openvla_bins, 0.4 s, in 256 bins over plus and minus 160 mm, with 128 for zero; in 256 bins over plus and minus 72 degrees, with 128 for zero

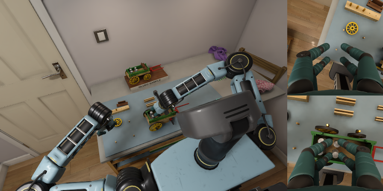R 86 92 856, -13 35 93, 87 -40 28, 9, tips 19 -13 131, 19 13 131, -19 14 131, -19 -13 131. L -196 165 745, -14 44 89, 77 -51 37, 23, tips 19 20 131, 19 -20 131, -19 -20 131, -19 20 131. Base. Camera 1629, -8 -67 -74

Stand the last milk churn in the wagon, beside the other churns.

128 128 128 128 128 128 55 128 122 128 128 133 128 128 135 129 128 119 129 128 128 128 128 128 128 54 128 128 128 128 128 128 128 128 128 128 128 128 128 128 128
